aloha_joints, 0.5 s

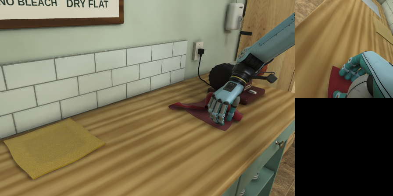R joints 98 40 28 101 21 59 -125, 429 -536 901, 1 1 -100, 80 60 2, 32, tips 15 23 124, 21 70 125, 4 70 126, -13 70 121, -28 73 109. Torso joints 583. Camera 710 195 1285, 0 -92 -39, -100 -2 3
[1.717, 0.695, 0.482, 1.760, 0.363, 1.035, -2.175, 0.33, 0.015, 0.023, 0.124, 0.021, 0.070, 0.125, 0.004, 0.070, 0.126, -0.013, 0.070, 0.121, -0.028, 0.073, 0.109, 0.583]

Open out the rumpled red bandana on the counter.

[1.717, 0.699, 0.481, 1.763, 0.362, 1.029, -2.178, 0.33, 0.015, 0.023, 0.124, 0.021, 0.070, 0.126, 0.004, 0.070, 0.125, -0.013, 0.070, 0.122, -0.028, 0.073, 0.109, 0.583]
